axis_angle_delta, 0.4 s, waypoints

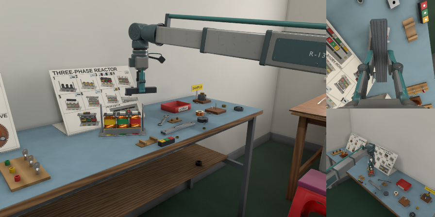R 843 149 200, 0 0 -100, -92 40 0, 24. Base. Camera 43 772 384, 70 -66 -26, -68 -73 1

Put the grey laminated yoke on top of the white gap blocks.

position: 4.8 6.0 -4.7; rotation: 0.01 -0.01 -1.00 9.5; gripper: 1.1
base: 0.0 0.0 0.0
